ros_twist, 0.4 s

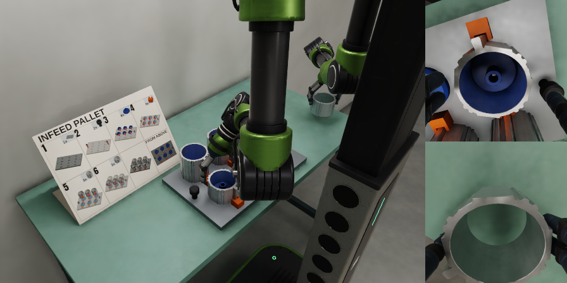R 237 -493 97, 0 0 -100, 78 63 0, 88, tips 0 -52 145, 12 53 147, -12 53 146. L 247 140 114, 0 0 -100, 42 91 0, 106, tips 0 62 145, 12 -61 147, -12 -61 147. Base. Camera -265 731 864, 53 -57 -62, -73 -68 0

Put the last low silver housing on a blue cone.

right_twist: {linear: {x: 0.118, y: 0.129, z: 0.217}, angular: {x: -0.29, y: -0.38, z: -0.17}}
right_gripper: {position: 0.073}
right_thumb: {thumb_x: 0.000, thumb_y: 0.000, thumb_z: 0.000}
right_index: {index_x: 0.000, index_y: 0.000, index_z: 0.000}
right_middle: {middle_x: 0.000, middle_y: 0.000, middle_z: 0.000}
left_twist: {linear: {x: 0.052, y: 0.124, z: 0.083}, angular: {x: -0.01, y: 0.00, z: 0.68}}
left_gripper: {position: 0.106}
left_thumb: {thumb_x: 0.000, thumb_y: 0.000, thumb_z: 0.000}
left_index: {index_x: 0.000, index_y: 0.000, index_z: 0.000}
left_middle: {middle_x: 0.000, middle_y: 0.000, middle_z: 0.000}
cmd_vel: {linear: {x: 0.000, y: 0.000}, angular: {z: 0.000}}
